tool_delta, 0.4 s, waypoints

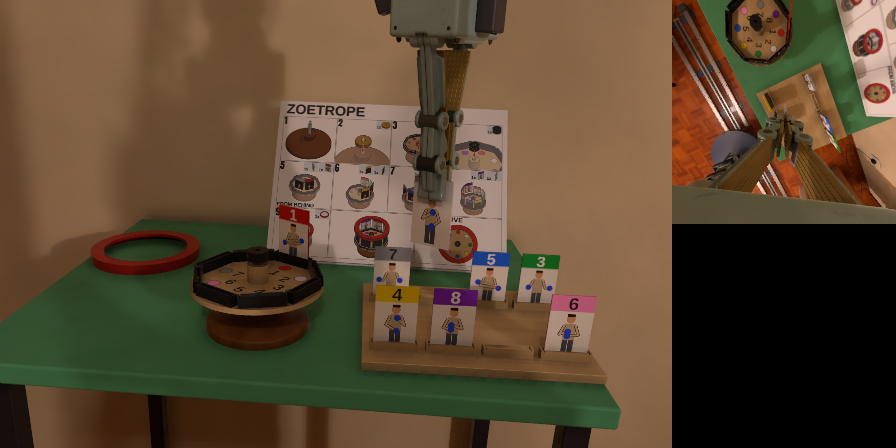R 124 157 683, 1 100 -1, 59 0 81, 1. Camera 377, 1 30 95, 100 -3 0

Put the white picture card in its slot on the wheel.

R588478499501501550499
